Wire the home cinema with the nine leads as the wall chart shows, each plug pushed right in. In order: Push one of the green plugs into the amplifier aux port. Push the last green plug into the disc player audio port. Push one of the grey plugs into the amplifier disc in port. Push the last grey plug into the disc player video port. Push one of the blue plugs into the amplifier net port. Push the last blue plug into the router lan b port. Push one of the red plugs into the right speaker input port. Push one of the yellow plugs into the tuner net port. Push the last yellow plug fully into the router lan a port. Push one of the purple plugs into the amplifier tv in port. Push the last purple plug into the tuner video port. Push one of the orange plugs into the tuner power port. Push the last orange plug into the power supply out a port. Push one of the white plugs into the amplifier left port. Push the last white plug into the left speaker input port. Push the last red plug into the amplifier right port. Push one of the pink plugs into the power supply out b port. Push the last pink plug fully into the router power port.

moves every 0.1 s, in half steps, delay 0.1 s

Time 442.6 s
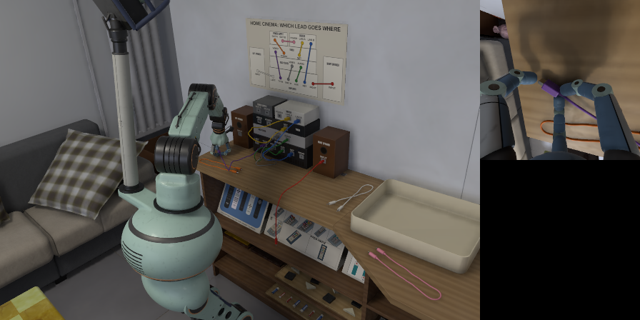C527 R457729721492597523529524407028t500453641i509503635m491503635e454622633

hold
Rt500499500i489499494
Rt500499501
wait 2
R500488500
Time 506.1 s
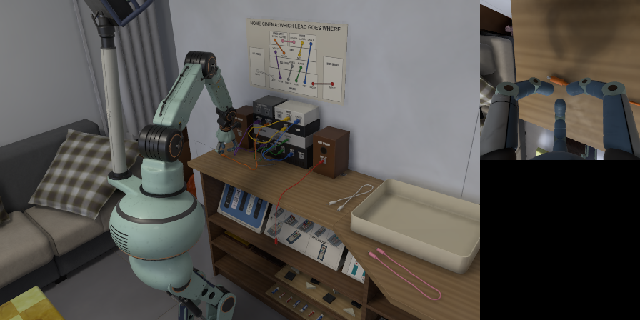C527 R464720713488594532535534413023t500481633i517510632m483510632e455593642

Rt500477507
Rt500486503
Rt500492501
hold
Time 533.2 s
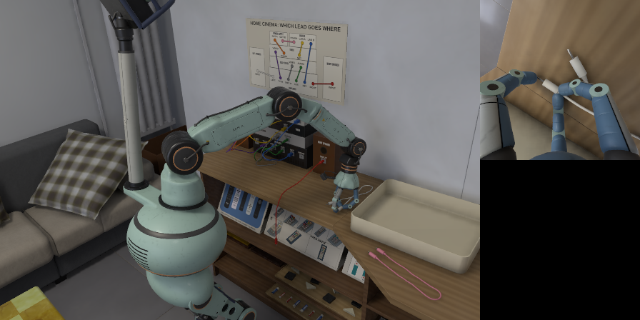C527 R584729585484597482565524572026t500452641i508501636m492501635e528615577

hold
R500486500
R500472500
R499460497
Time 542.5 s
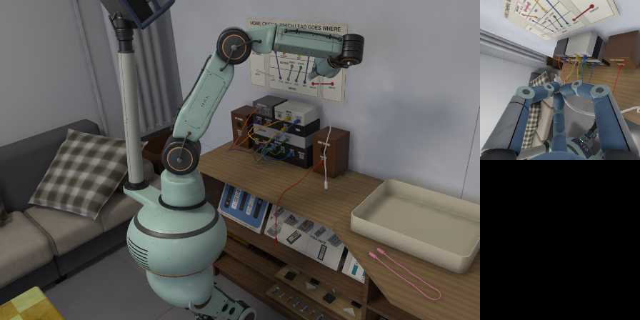C527 R561599610473546584514589456003t500491646i508505637m491503637e491560555

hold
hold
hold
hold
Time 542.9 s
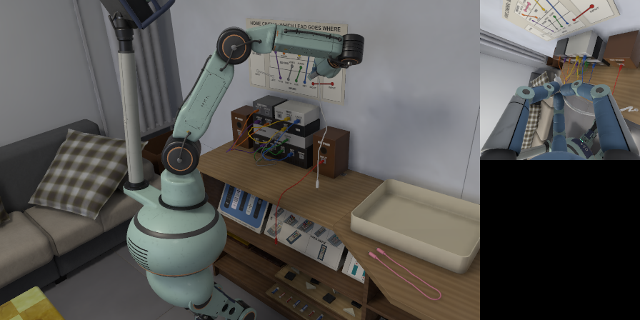C527 R561599610473546584514589456003t500491646i508505637m491503637e491560555

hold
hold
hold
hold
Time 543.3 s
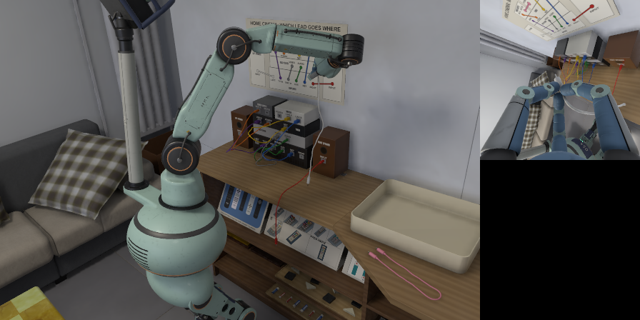C527 R561599610473546584514589456003t500491646i508505637m491503637e491560555

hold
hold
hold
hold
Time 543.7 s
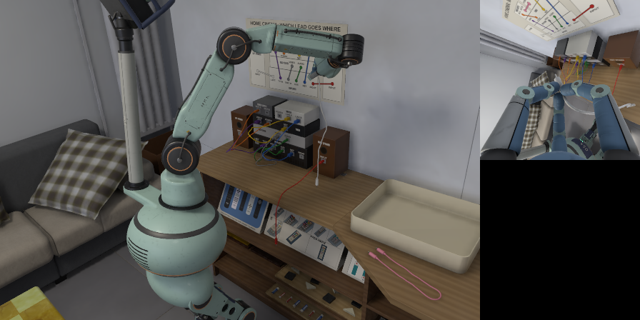C527 R561599610473546584514589456003t500491646i508505637m491503637e491560555

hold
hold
R483500506500496500500
R465500512502490501500
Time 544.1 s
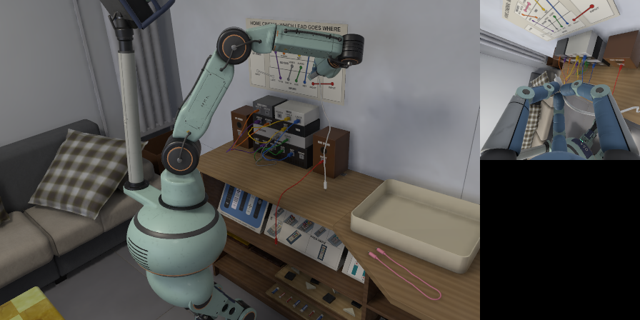C527 R560599610472546584514589456003t500491646i508505637m491503637e491559556

R447500519504486502500
R434502523503482503500
R419502530505476504500
R408502536507472505500
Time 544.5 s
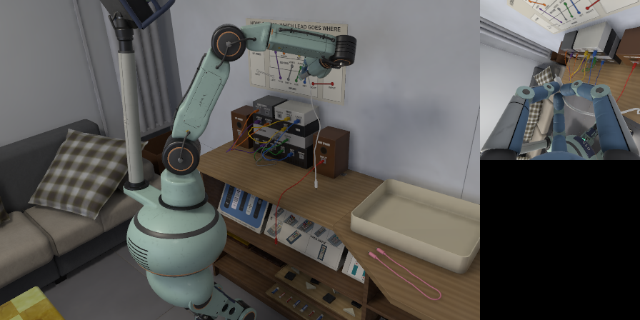C527 R547599614462544581518590460003t500491646i508505637m491503637e485556558

R402502538507470503500
R404500539507470503500
R404500541507468505500
R405502543505468504500
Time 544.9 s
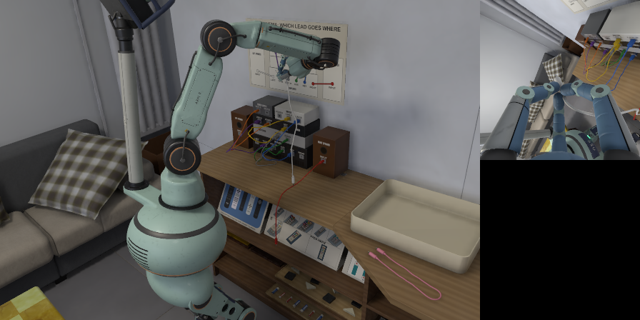C527 R526599623444538574523592470003t500491646i508505637m491503637e478554561

R408502547503468503500
R409498549501466503500
R410498552501466503500
R410498556499468502500
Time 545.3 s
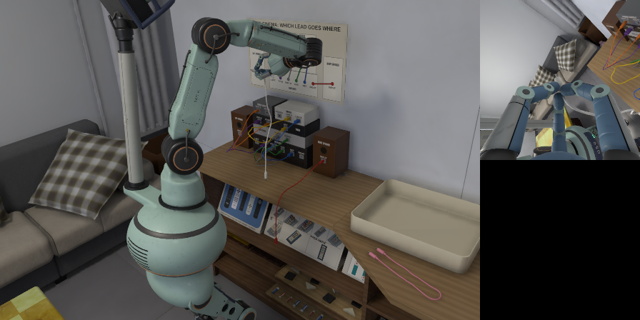C527 R505599633427536558528593478003t500491646i508505637m491503637e473553565

R412500557498470499500
R411500559499470497500
R413500560500472496500
R414500562498474495500
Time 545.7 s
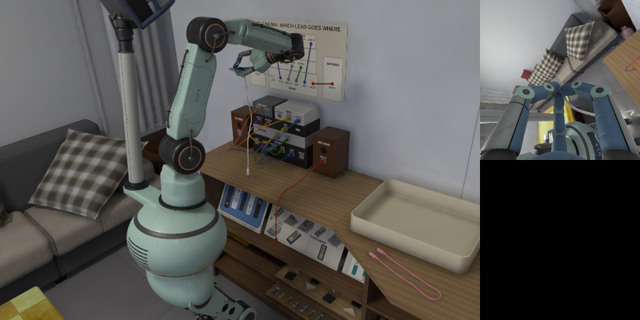C527 R485599645416537540533593484003t500491646i508505637m491503637e471553570

R413500564498478495500
R415500565499482493500
R418498568497486490500
R421496572497490490500
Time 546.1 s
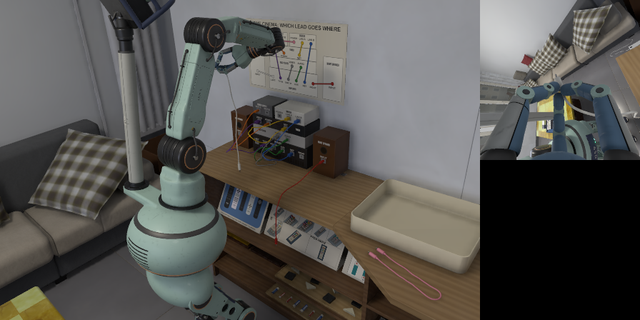C527 R469599656413541526539591488003t500491646i508505637m491503637e469554575

R422496574499494491500
R426498576499500491500
R429498579500506494500
R431498584500512496500
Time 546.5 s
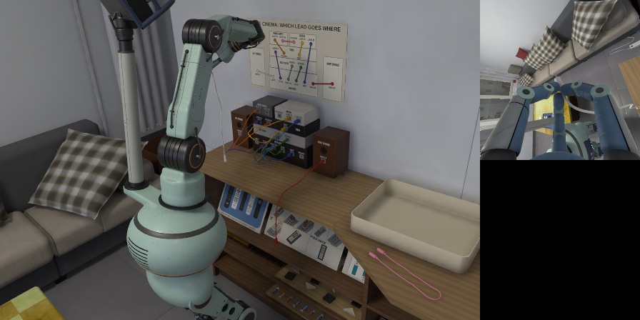C527 R450599674415549520547587488003t500491646i508505637m491503637e465557585

R440500588500520496500
R453502593500528496500
R469502597500536494500
R485502602500544496500
